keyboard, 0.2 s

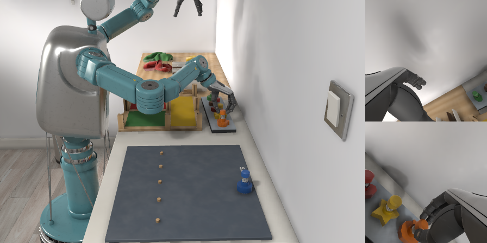R 163 570 1386, 3 100 0, 100 -3 6, 19, tips 15 30 124, 21 64 125, 4 64 125. L 24 238 1756, 0 100 0, -97 0 -25, 96, tips 15 12 123, 21 -106 124, 4 -106 125. Base. Camera 652, 0 41 91, 100 0 0

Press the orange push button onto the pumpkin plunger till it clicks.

R> d1 f1 i1 x16 thumb 0 8 -3 index 0 -6 -2 middle 0 -3 -1
